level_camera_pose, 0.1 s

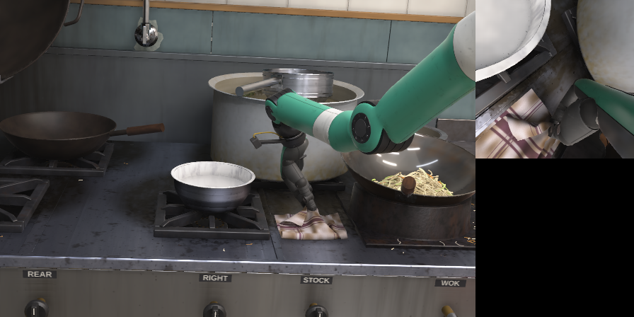R 216 602 1649, 48 79 -39, -6 47 88, 0, tips 21 48 154, 25 67 155, 9 54 88. Camera 1442, 2 29 96, 100 -6 0
R554650662548579461494547588000t500500500i500500500m500500500

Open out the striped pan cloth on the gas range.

R554652664548579463494545589000t500504499i501495499
